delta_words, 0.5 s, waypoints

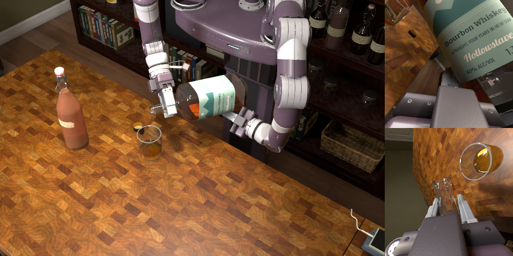R -68 957 1053, 25 65 -72, -27 76 59, 43. L 104 1028 1142, -78 -2 63, 46 -69 55, 0. Camera 1131, 0 70 72, 100 0 0

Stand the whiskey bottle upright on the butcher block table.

R right 2 up 19 tipnear 1 tipleft 3 close 10 L left 4 up 7 tipnear 1 tipleft 3
